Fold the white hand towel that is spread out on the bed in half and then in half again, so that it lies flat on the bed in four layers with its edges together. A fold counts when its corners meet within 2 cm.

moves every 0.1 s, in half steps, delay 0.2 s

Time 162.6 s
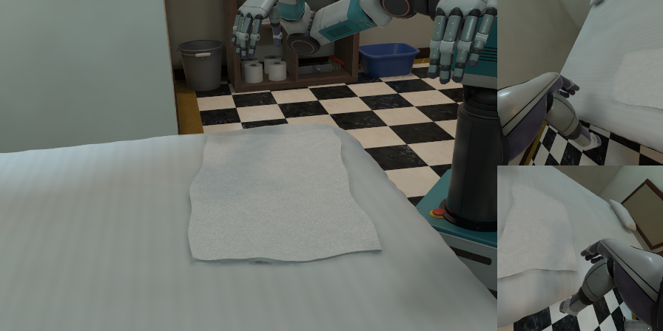C526 R508577559500600500440500420093t515490622i521603619m504605623r487605619l472601598e541586634 L571557438500600500560500580093t515510622i521397619m504395623r487394619l472398598e660534429

hold
R493504498500496500500t500504500i500497501m500496500r500496500l500498501 L495508519500514500500t500496500i500503501m500504500r500504500l500502501
R484514492500490500500t500507500i500494502m500493500r500493500l500495503 L486522550500536500500t500493500i500506502m500507500r500507500l500505503
R477522490498486501500t500510500i500491503m500490500r500490500l500493504 L479534570502552499500t500490500i500509503m500510500r500510500l500507504
R474522490498486501500t500511500i500490503m500489500r500490500l500494503 L478538579502558499500t500489500i500510503m500511500r500511500l500506503
R474522490498486501500t500511500i500489502m500489500r500489500l501493503 L477538580502560499500t500489500i500511502m500511500r500511500l501507503
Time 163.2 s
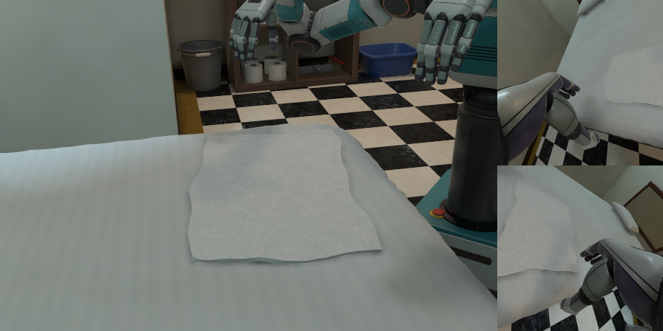C526 R505580557500600500445500417086t515497622i521598621m504599623r488598620l472597601e541586633 L568562447501600500577499563086t515503622i521402621m504402623r488401620l472403601e659537429

R474524490498484501500t500511500i500489501m500489500r500489500l501492503 L477536580502560499500t500489500i500511501m500511500r500511500l501508503e482524499
R473524488498484501500t500510500i500489501m500489500r500489500l501491503 L477538580502558499500t500490500i500511501m500511500r500511500l501509503
R474522487498486501500t500507500i500490500m500489500r500489500l500490503 L478538579502558499500t500493500i500510500m500511500r500511500l500510503
R476522489498486501500t500506500i500495500m500489500r500490500l500491502 L478538579502560499500t500494500i500506500m500511500r500510500l500509502
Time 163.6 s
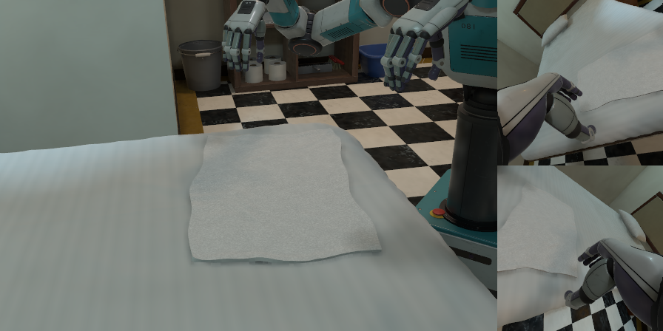C526 R499585555500600499455499411059t515510622i521584623m504585623r488585620l472588605e541587633 L563570465502600500597498524059t515490622i521416623m504415623r488415620l473412605e655543429

R476522489498484501500t500505500i500497500m500495500r500496500l500491502 L479536576502560499500t500495500m500505500r500505500l500509502
R476522489500484500500t500506500i500496500m500496500r500496500l500497501 L479536576502558499500t500494500i500504500m500504500r500504500l500503501
R476520489500486500500t500499500i500499500m500499500l500498500 L477536574500558500500t500501500i500501500m500501500l500502500
R475520492498486501500t501506498i500493499m500495499l500499500 L479534573500558500500t500494498i500507499m500505499l500501500e448524518
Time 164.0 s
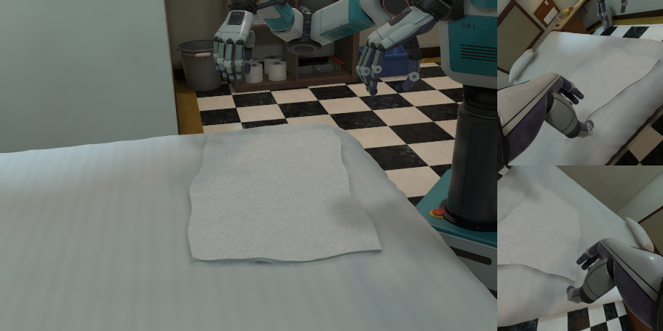C526 R494589552500600498464498407046t515516622i521578623m504576623r488577620l472578607e540586632 L559577480503600499599497484045t515484622i521422623m504425623r488424620l472422607e648548430

R475522492498484501500t500498500i500498500m500499500 L480534575500558500500t500502500i500501500m500501500
R476522489498484501500t500501500i500498500 L480536577499560498500t500499500i500502500
R474522490498486501500t500503500i500499500m500501500 L477538577499560498500t500497500m500499500
R473524488498486501500t501517496i500492499m500496499 L476540583500558500500t501483496i500508499m500504499
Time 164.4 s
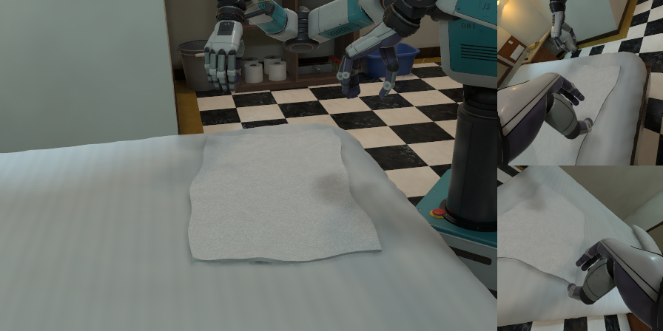C526 R488595549500600498477498403040t515518622i521574623m504573623r488574620l472576607e536584631 L553586498503600497578496438040t515482622i521426623m504427623r488426620l472424607e633556435

R472524487498484501500t500501500i500501500m500501500 L476542588500558500500t500499500i500500501m500499500
R470526488498484501500t499498501i500502500l500499500 L474544592499558498500t500502501i500498500l500501500
R467528488498486501500t499493502 L473546598499556498500t499507502i500496500e418516568
R468530485499488498500 L473548601498552501500e422490569
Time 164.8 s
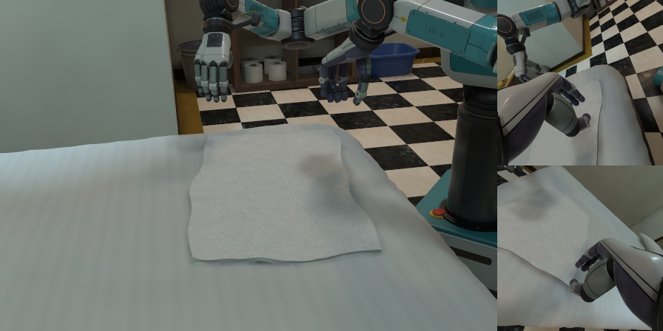C526 R482600547499600497487497401030t516526621i521571623m504572622r488574620l472576607e534582629 L548595515503600495549495413030t516474621i521429623m504428622r488426620l472424607e620562443

R468528485499488498500l501499500 L472546599498548501500l500501500e426476574
R470524488498490501500 L474540590498540501500e437490575
R475522492498492501500 L478534571501532502500l501501500e452510569
R485512494 L488522546501520502500
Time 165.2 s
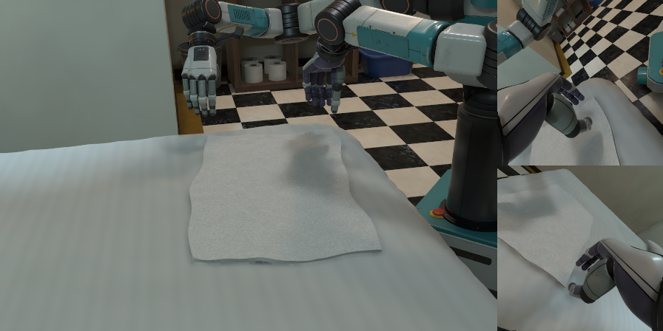C526 R474607544500600496498496400037t515521622i521573623m504574623r488574620l473575607e528576625 L541606538501600493509493401037t515479622i521426623m504426623r488426620l472425607e600561463

L497508518
hold
hold
R503504500 L500502500
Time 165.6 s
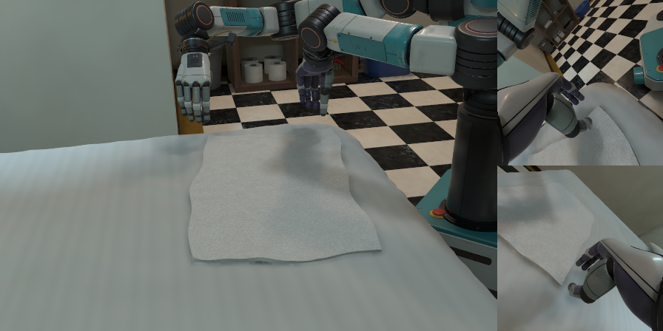C526 R472609543500600496500496400037t515521622i521573623m504574623r488574620l473575607e526574624 L540609544500600493500493400037t515479622i521426623m504426623r488426620l473426607e596562469

R513518500501498502500 L500516500
R523534500 L502532499
R528542500 L502540499
R526540500 L499540498
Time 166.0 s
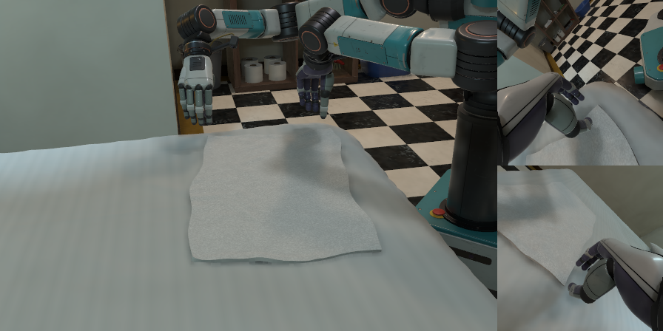C526 R475613543500600497500497400037t515521622i521573623m504574623r488574620l473575607e528577625 L540613544500600493500493400037t515479622i521426623m504426623r488426620l473426607e596565469

R516532500 L500532500
R506522501e504500505 L502522499
R503516500e501500502 L502516499
R500512500e500502500 L500512500
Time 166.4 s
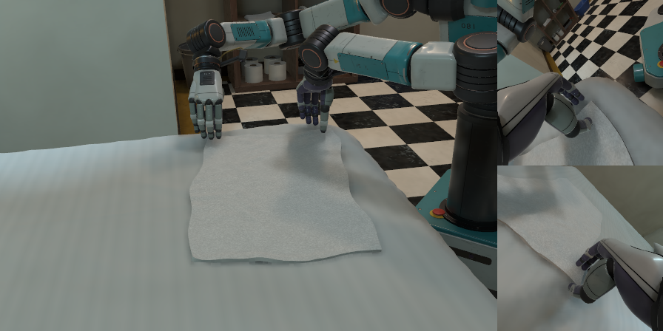C526 R478620543500600496500496400037t515521622i521573623m504574623r488574620l473575607e531581626 L540620544500600494500494400037t515479622i521426623m504426623r488426620l473426607e597568469

R500506500
L500502500
hold
hold
hold
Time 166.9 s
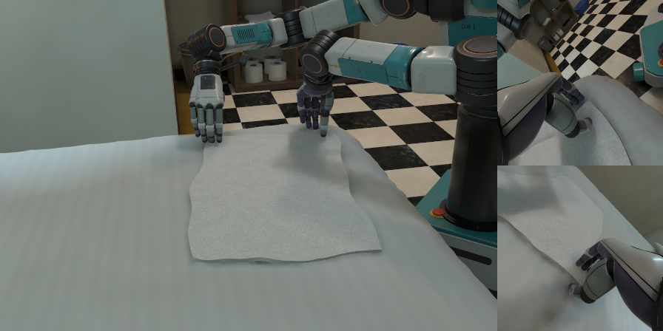C526 R478622543499600496500496400037t515521622i521573623m504574623r488574620l473575607e531581627 L540622544500600494500494400037t515479622i521426623m504426622r488426620l473426607e597570469

R500506500 L500504500
R500508500 L500506500
hold
hold
R501506502
Lt500499500m500499501
hold
Ri500501501
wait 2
R500506500t500502500i500497500m500499500r500497500l499495501 L500506497t500497500m500501501r500503500l499505501
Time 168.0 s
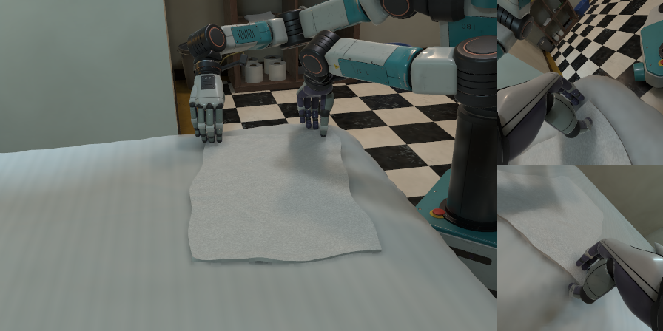C526 R478622543499600496500496400037t515521622i521573623m504574623r488574620l473575607e531581627 L540622544500600494500494400037t515479622i521426623m504427623r488426620l473426607e597570469

R500506497t500505500i500493499m500496500r500494500l499492501 Lt500494499i500504500m500504500r500506500l499508501
R499506496499500498500i500490499r500494500 L501506494496500498500t500494500r500506500
R499506496m500496500r500494500l500499500 L499506493t500495500m500505500r500506500l500501500
R500506497t500505500i500495500m500495500r500494500 L499506493t500496500i500503500m500505500r500506500l500497500
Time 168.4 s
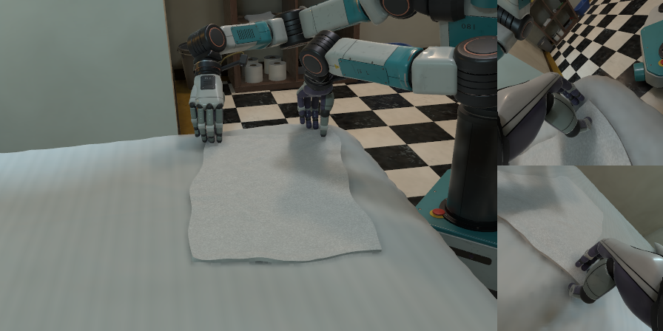C526 R478622542500600496500496400032t515523622i521568623m504571623r488569620l472568608e530581626 L540622544500600494500494400032t515476622i521429623m504428623r488431620l472432608e597570469

R502506496i500496500r500494500l500503500 L499506493497500500500t500495500i500503500r500506500l500500499
R502506496t500505500i500496500m500495500r500494500 L501506494494500499500t500495500i500503500m500505500r500506500l500498500
R500506497t500506500i500496499m500495500r500494500 L501506494t500495500i500504500m500504500r500506500l500501500
R500508497t500506500i500495499m500495500r500494500 L502506493t500494499m500504500r500506500l500503500
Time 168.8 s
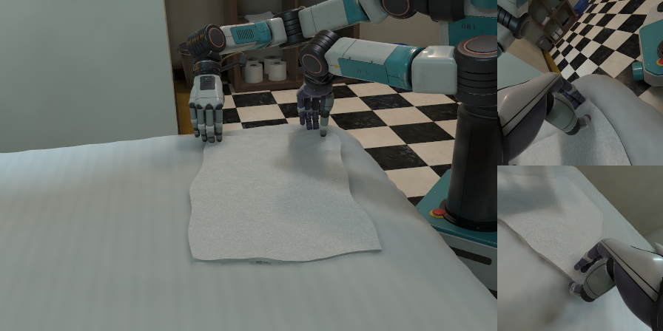C526 R478622541500600496500496400025t515525622i521562623m504568623r488563620l472570608e530581626 L540622543500600492500492400025t515472622i521432623m504432623r488437620l472432608e597570469

R499508496t500507500m500495500r500494500 L501506492496500498500t500494499i500504500m500504500r500506500l500501500
R500508497499500498500t500507500i500499500m500494500r500494500 L501506494494500499500t500495500i500504500m500504501r500506500
R500508497t500507500i500499500m500494500r500494500l501505500 L501506494494500499500t500496500i500505499r500506500l500502500
R502508496t500507499i500496499m500494499r500494499 L499506493494500499500t500495500i500506499m500504501r500506500l500507500
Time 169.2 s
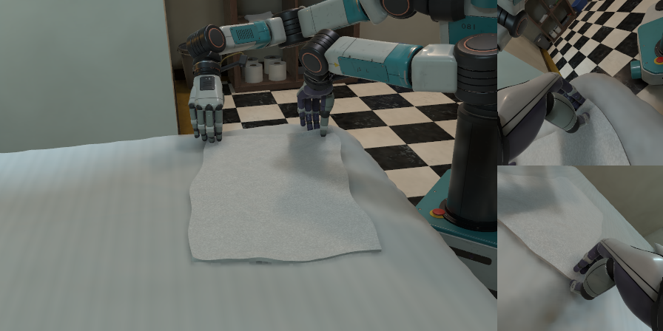C526 R478622540500600496501496400016t515529623i521557622m504563623r488556620l472570608e530580626 L540622542500600490500490400016t515468622i521435623m504437622r488444620l472433608e597569469

R500508497t500507499m500493499r500495499 Lt500495499m500504500r500505499l500501500
R500508497t500507499i500495499m500493499 L501506494497500500500t500495500i500501500m500504500l501502500
R500506497i500495499m500499500r500498500 L499504493t500495500i500502500m500504501l501504500
R500508497t500506500 L499504493t500495500i500504499m500504501r500501500l500508499
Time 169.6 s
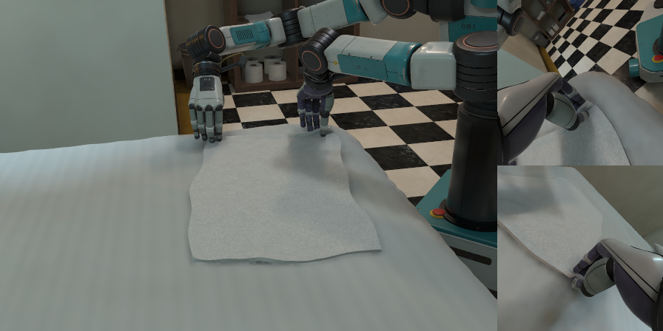C526 R478622539500600495501495400005t515536622i521555621m504558623r488548619l472575608e529580625 L540622541500599487500487401006t515463622i521441622m504443622r487451619l472435608e597568469

R500506497i500495498 L501504494t500494500i500505499m500505500l500509499
R502502499t500507499m500501500 L501500494t500493499m500506499
R500496500t500509499 L501494494502500499500t500496499i500504499m500507499
R500486500503500500500t501507499i499498500 L500484497504500499500t500498499i500505499m500502499l500503499
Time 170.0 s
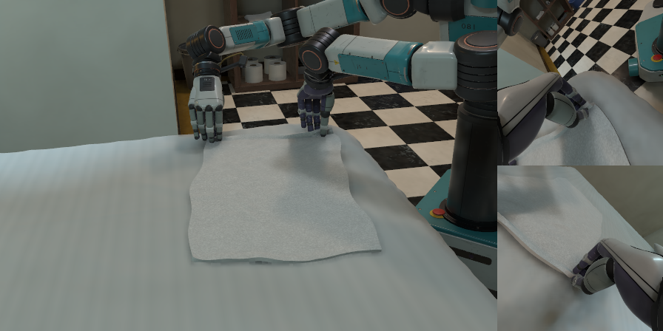C526 R478622539500600495500495400003t514537623i522552620m504557623r488548619l472575608e529580625 L540622540500599487500487401002t515461623i521442622m504445624r487452620l472444607e597568469

R500474500t501509496i499501500m500498499r500503500 L500474500504500499500l500504499
R502464499t503520491i499494498m500494498 L500466500506500501500i500505498l500504499
R500462500503500500500t505529484i499487495m500490496r500502500l500499500 L500464497507500499500i500505498
R500474500t505530483i499484494m501490496 L500476497
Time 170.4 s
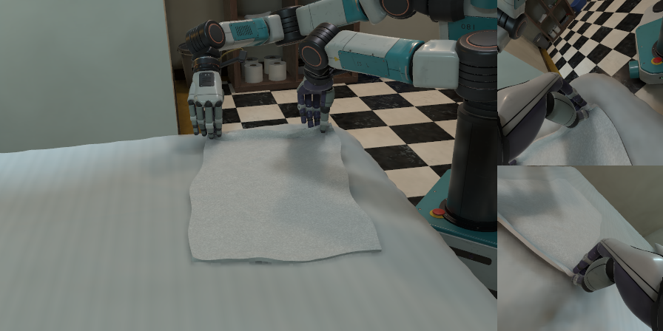C526 R478617539500600497500497400000t514542622i521554621m504558623r488549619l472575608e528578625 L540617540500600491500491400002t514463624i522445621m504446624r487452619l472449606e597567468

Rl500498500 L501490502503500500500i499495501e500490497
Rt505528484m501489496r500498500l500497500 Li499494502e502494499
Ri495492496l500497500
Rl500497500
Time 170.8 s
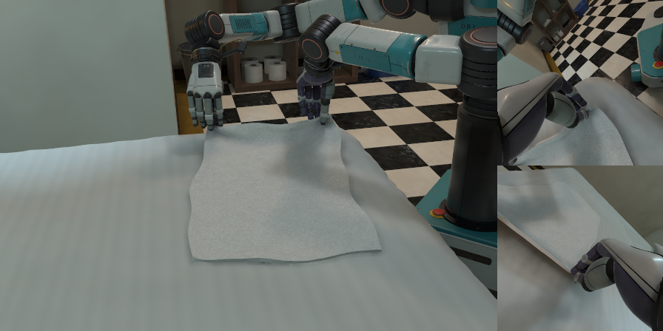C526 R478614539500600498500498400000t515546621i525547619m504558623r488550619l472573608e527576625 L540613540500600493500493400002t514463624i522444621m504446624r487452619l472450606e598566467

Ri495490496l500497500 L500500500i500501500
Ri496487494m501487494l501497500 Li500504499
R500494500t505524486 L501494502i500505499
R499466506m502486494l500498500 L499466506503500500500
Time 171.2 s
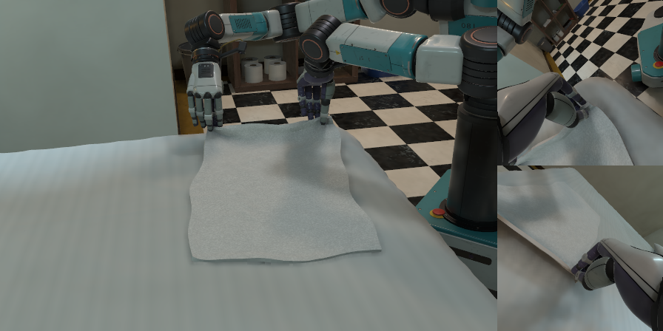C526 R478614539500600498500498400000t515551619i524549620m503559624r488548619l472569608e527576625 L540614540500600493500493400003t514462623i521441622m504446624r487452619l472450606e598566467

R500432510t507522487i499487494l500498500 L500434510506500501500i500503499e495468497
R500410513503500500500t508522487 L502410512506498501500i500504499e495432494
R499402511 L500402510506498501500e496406495
R499404508502500499500l500499500 L500406510506500501500i500502499e499404498
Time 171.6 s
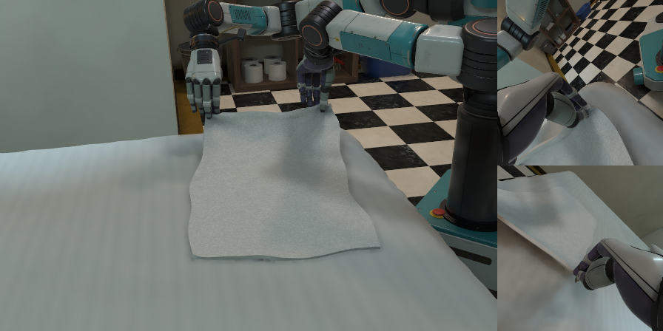C526 R478601540500600499500499400000t513552619i523548619m504561625r488548619l472567608e526573625 L540601541500600496500496400002t514462623i521444621m504446624r487452619l472450606e597558466

R502422506502500499500m501483493 L501422507504500499500i500504499e501430502
R500456503i496491496 L500454503504500499500e501468502
R501484502l500499500 Li500497501
R500500500 Li499499500
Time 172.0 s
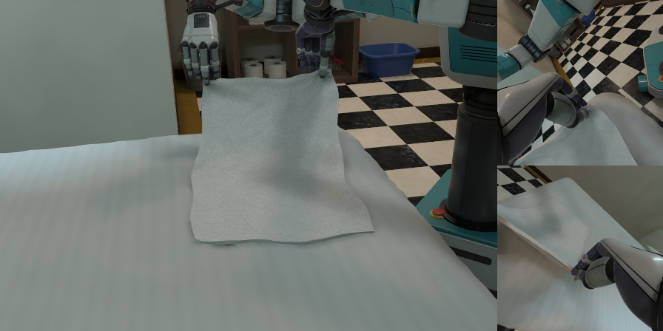C526 R478585542500600499500499400000t514554618i524547619m504561626r488548619l472566608e523567623 L540585543500600500500500400001t514462623i522445621m504446624r487452619l472450606e597542466

Ri496490495 Li500503499
Rl500499500 Li500504499
Li500497501
Li499499500
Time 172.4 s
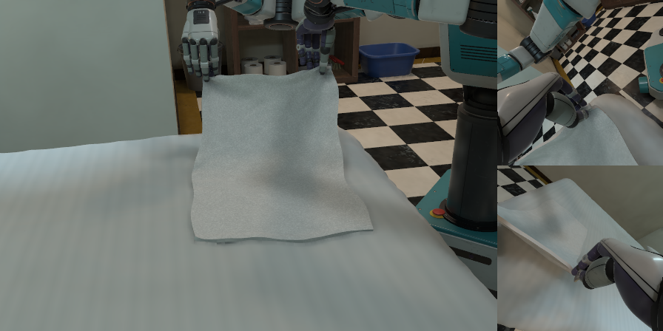C526 R478585542500600499500499400000t513554618i523547619m504560626r488548619l472565608e523567623 L540585543500600500500500400002t514462623i521445621m504446624r487452619l472450606e597543466

Li500502499
hold
Li500497501
hold
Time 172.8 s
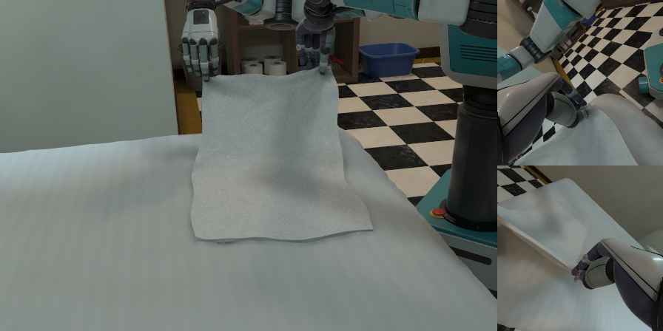C526 R478585542500600499500499400000t513554618i523547619m504560626r488548619l472564608e523567623 L540585543500600500500500400002t514462623i521444621m504446624r487452619l472450606e597543466

hold
Re498508494 Li500501500
Re497524487 Li500504499
Re496532482 Li500505499
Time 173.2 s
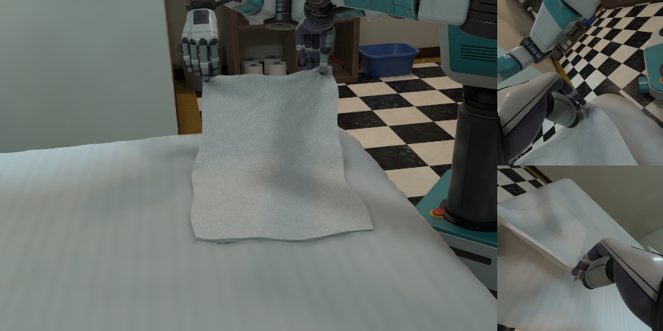C526 R478585542500600499500499400000t513554618i523547619m504560626r488548619l472564608e523567623 L540585543500600500500500400003t514462623i521441622m504446624r487452619l472450606e597543466

Re495532481 Li500504499
Re495534478 Li500503499
Re496536475 Li500504499
Re496540470 Li500504499
